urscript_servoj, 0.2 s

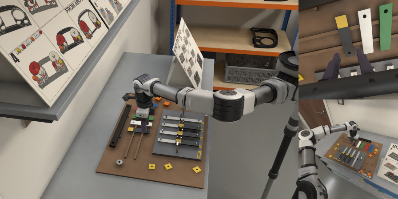R joints -52 101 102 89 79 78 -35, 795 82 53, 0 0 -100, 0 -100 0, 38. Torso joints 653. Base. Camera 573 1006 915, 17 -78 -60, -98 -20 -2
servoj([-0.9050, 1.7618, 1.7850, 1.5620, 1.3739, 1.3641, -0.6192])
rq_move(167)
set_torso([0.653])
set_base([0.000, 0.000, 0.0000])

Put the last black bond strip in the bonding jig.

servoj([-0.8956, 1.7436, 1.8010, 1.5561, 1.3903, 1.3486, -0.6148])
